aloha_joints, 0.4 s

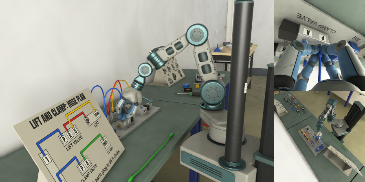R joints 34 -68 9 122 -11 21 -56, 519 196 67, 27 40 -88, -16 92 37, 8, tips 0 -13 154, 14 0 155, 0 14 155, -12 0 154. Torso joints 543. Base. Camera -464 916 521, 74 -62 -26, -65 -76 -3
[0.597, -1.183, 0.161, 2.135, -0.198, 0.373, -0.976, 0.05, 0.000, -0.013, 0.154, 0.014, 0.000, 0.155, 0.000, 0.014, 0.155, -0.012, 0.000, 0.154, 0.543, 0.000, 0.000, 0.000]

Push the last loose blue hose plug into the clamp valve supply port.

[0.597, -1.177, 0.152, 2.129, -0.207, 0.397, -0.972, 0.06, 0.000, -0.014, 0.154, 0.015, 0.000, 0.154, 0.000, 0.015, 0.154, -0.014, 0.000, 0.154, 0.543, 0.000, 0.000, 0.000]
